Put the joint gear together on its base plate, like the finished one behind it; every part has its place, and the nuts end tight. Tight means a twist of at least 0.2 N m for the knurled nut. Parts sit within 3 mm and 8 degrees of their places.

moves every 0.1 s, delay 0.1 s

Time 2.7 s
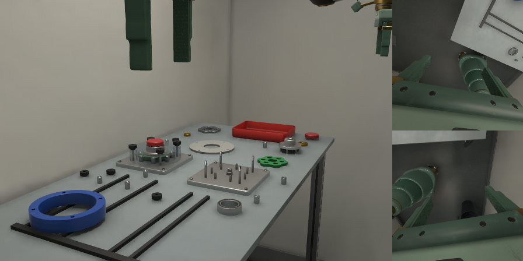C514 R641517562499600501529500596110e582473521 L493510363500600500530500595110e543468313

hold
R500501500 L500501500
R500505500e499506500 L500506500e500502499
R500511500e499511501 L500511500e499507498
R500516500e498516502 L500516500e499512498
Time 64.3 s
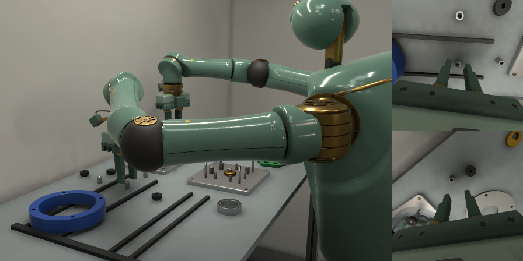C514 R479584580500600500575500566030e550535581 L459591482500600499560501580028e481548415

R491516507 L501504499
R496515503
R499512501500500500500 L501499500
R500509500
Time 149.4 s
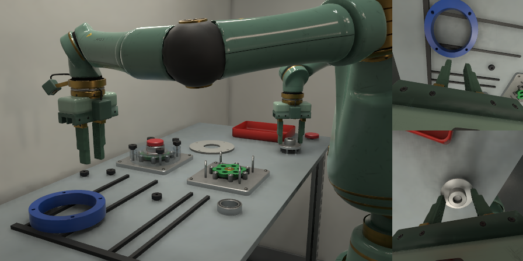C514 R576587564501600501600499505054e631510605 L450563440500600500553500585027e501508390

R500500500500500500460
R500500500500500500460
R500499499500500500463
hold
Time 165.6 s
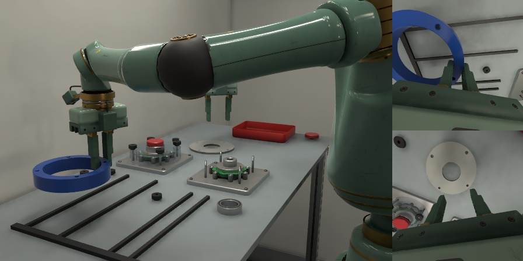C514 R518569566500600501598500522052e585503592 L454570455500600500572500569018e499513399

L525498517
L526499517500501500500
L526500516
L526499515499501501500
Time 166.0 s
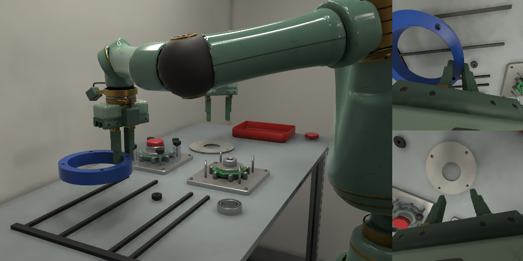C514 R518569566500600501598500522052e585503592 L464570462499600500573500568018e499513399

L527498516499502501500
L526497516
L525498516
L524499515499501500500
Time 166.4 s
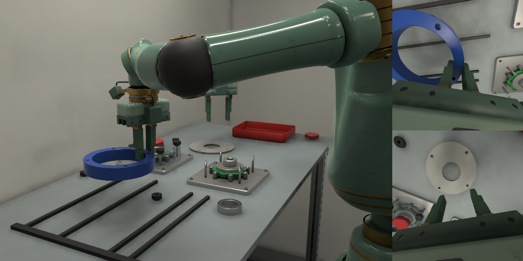C514 R518569566500600501598500522052e585503592 L475570469499600500574501567018e498513401

L524499515
L524498515500502501500
L524497516
L525498516
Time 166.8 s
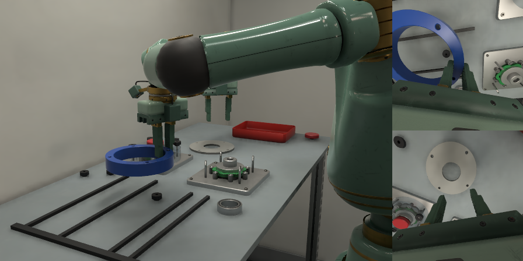C514 R518569566500600501598500522052e585503592 L485570476499600500576501565018e498513405

L525498515499501501500
L525498514
L525498515499501500500
L525499515499502500500
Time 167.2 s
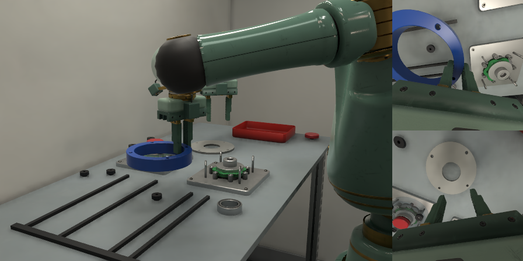C514 R518569566500600501598500522052e585503592 L496570482499600499576501565018e497513412

L525498515
L525497515500501501500
L525496515500501501500
L526497515
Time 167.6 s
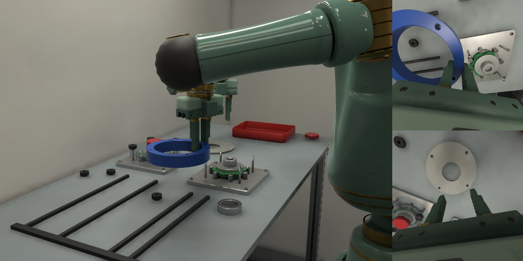C514 R518569566500600501598500522052e585503592 L506570489500600500577501564018e496513419

L526498516499501501500
L525498516499502501500
L524498515
L524499515
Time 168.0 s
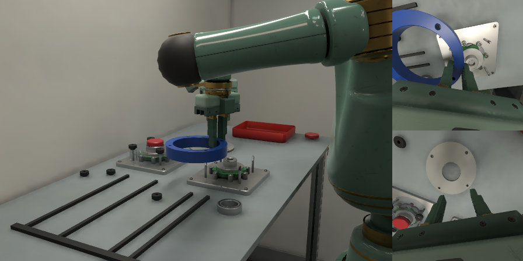C514 R518569566500600501598500522052e585503592 L517570496499600499578501562018e496512429

L523498515500501501500
L523498515
L524498515
L524499515499501500500
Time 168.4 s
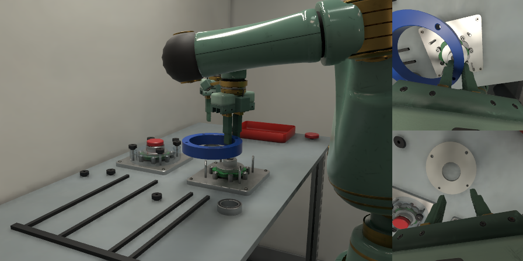C514 R518569566500600501598500522052e585503592 L527571503499600499579501562018e498512439

L522500514
L518502512500501501500
L512506507e505509510
L506509502
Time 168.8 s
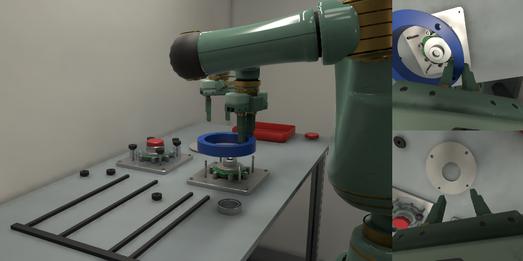C514 R518569566500600501598500522052e585503592 L535572509500600499580501560018e501513446

L502509500
L500506499
L500503499
hold
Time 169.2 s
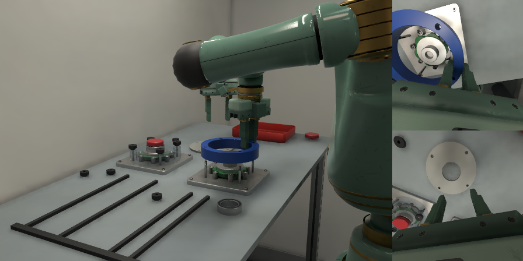C514 R518569566500600501598500522052e585503592 L536576509500600500580500560018e501517446

hold
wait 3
L501499499499500502500
L501501499
L500501499
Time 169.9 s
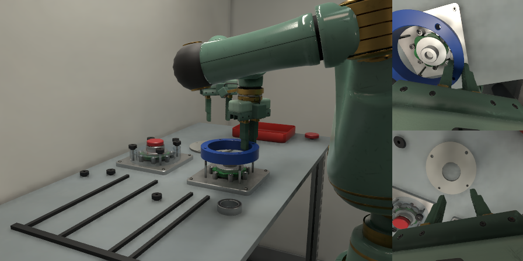C514 R518569566500600501598500522052e585503592 L536577509499600499580501560018e502517446

L499501499
L499501499
L500501499
L501500499
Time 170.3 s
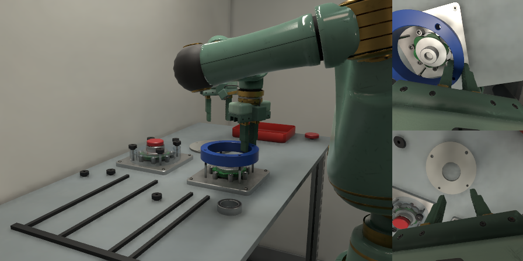C514 R518569566500600501598500522052e585503592 L536578509499600499580501560018e502518446

L501500499
L500500499
L500500500
hold
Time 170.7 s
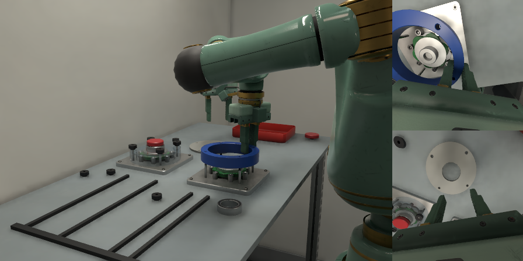C514 R518569566500600501598500522052e585503592 L536579509499600499580501561018e502518446

hold
hold
L501499500
L501500500
L500501499
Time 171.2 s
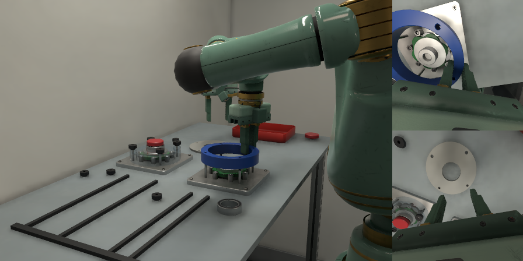C514 R518569566500600501598500522052e585503592 L536579509499600499580501560018e502519446

L500501499
L500502500
L500504500
L500505499
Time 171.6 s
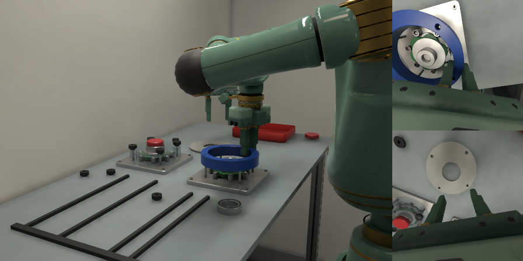C514 R518569566500600501598500522052e585503592 L536581509499600499580501561018e502520446

L501504499
L500504499
L500504499
L500504499
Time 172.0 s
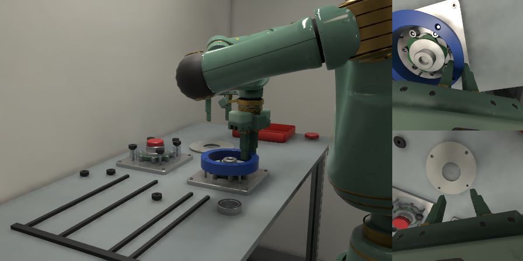C514 R518569566500600501598500522052e585503592 L536584509499600499580501560018e503522446

L501504499
L501504499
L501504499
L501504499
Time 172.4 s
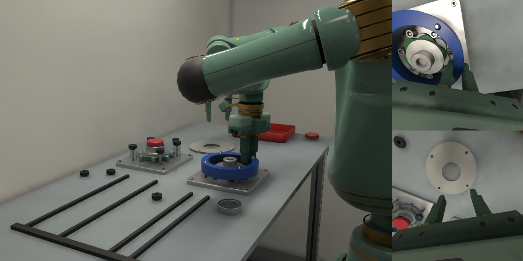C514 R518569566500600501598500522052e585503592 L536587509499600499580501560018e503524445

L500503499
L500502499
L500502499
hold
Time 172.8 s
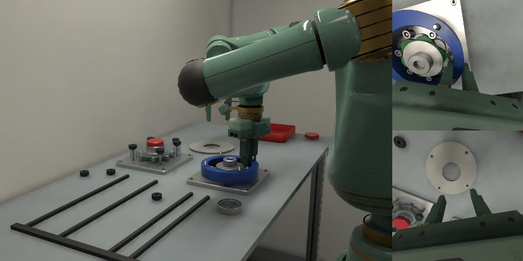C514 R518569566500600501598500522052e585503592 L536589509499600499580501560018e504525445

L500500499
hold
hold
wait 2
L501500499500500500515
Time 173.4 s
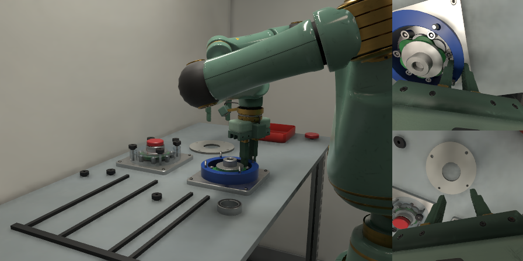C514 R518569566500600501598500522052e585503592 L536589509499600499580501561018e504525445

L501500499500500500506
hold
hold
hold
hold
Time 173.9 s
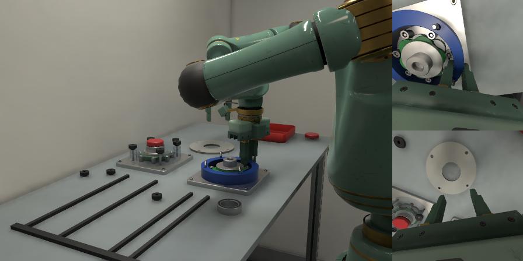C514 R518569566500600501598500522052e585503592 L536589509500600500580500561019e504526445

hold
L500500500
hold
hold
R502502502500499500510 L500494500
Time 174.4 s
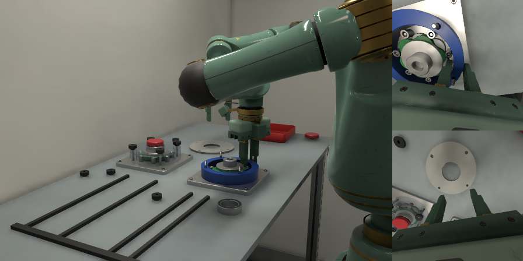C514 R518569566500600501598500522052e585503592 L536589509499600499580501561024e504525445

R503505504 L500487500
R505508507500498500500 L501479500
R506510509500497500500 L501473498500500500540
R508513512500496500500 L498470491500502500540
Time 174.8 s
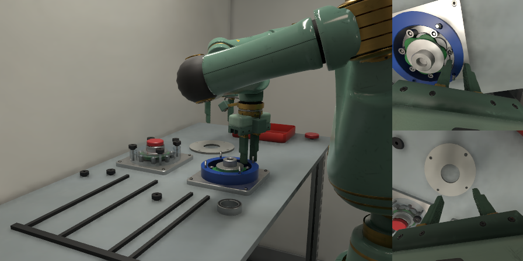C514 R520572568500600501597500525062e587505593 L536583509499600500580501561024e502519446

R509516515500496500500 L495471481500504500540e490482483
R510518515500495500500 L491482469500506500512
R509518514500495500500 L488495460499508500500
R508518512500496500500 L487501456499509500500
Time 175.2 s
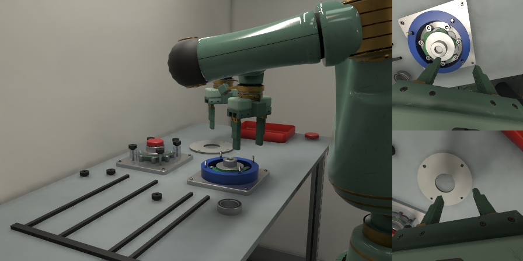C514 R523579574500600500595500531062e591508595 L534573499499600500583501555068e498514434

R507517510501497500500 L487502457499509499500
R504515506 L487501458500509499500e498504452
R502514502 L487501458500509500500
R501511500 L487500457499509500500
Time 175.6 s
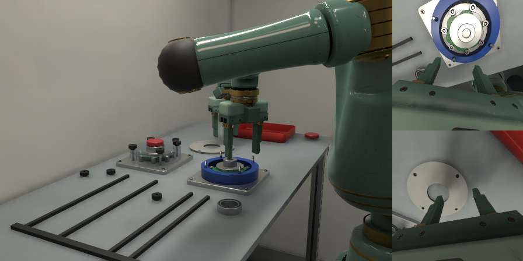C514 R526586578500600501594499534062e592511596 L528574481499600501590500543068e497515413

R501507500 L487500457499509500500
R501504500 L489500456499510500500
L489501457499509500500
L489504460500508500500
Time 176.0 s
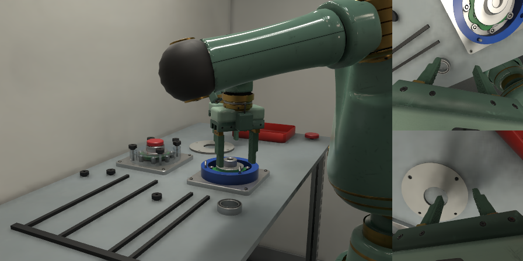C514 R526589578500600501594499534062e592513595 L523574462499600500595500530068e502514391

L491508466500507500500
L495515480499505500500
R500499500 L498520493
L500519499
